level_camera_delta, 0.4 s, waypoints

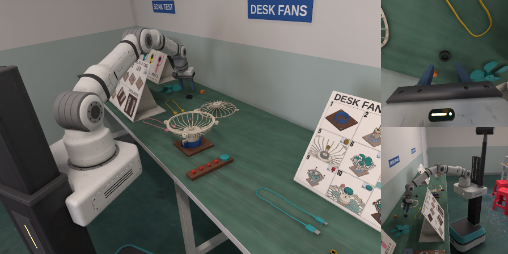R -73 532 1506, 11 95 28, -93 0 37, 54. Base. Camera 603, -5 46 88, 99 11 0

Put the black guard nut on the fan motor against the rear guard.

R500551508501500500500 B500500500
